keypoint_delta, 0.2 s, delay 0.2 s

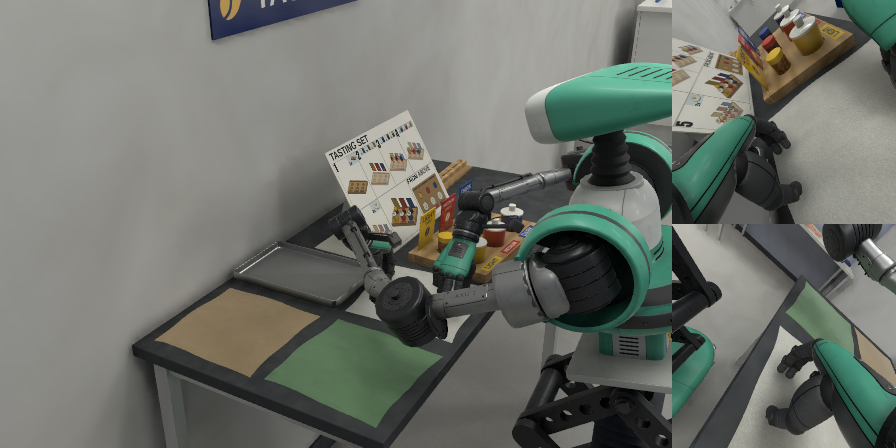R 242 838 1384, -2 100 -2, -52 -3 -85, 46, tips 15 16 124, 24 77 126, 6 77 125, -10 40 66, -21 39 59. L 77 838 1486, 2 100 3, -52 3 -85, 46, tips 15 -17 124, 24 -77 125, 6 -77 125, -10 -40 66, -21 -39 59. Base. Camera 1676, -1 42 91, 100 3 0

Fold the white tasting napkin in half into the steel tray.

R501505500502500504497500496t500500500i500500500m500500500r500500499l501500500 L501505500502499503497499496t500500500i500500500m500500500r500500499l500500500
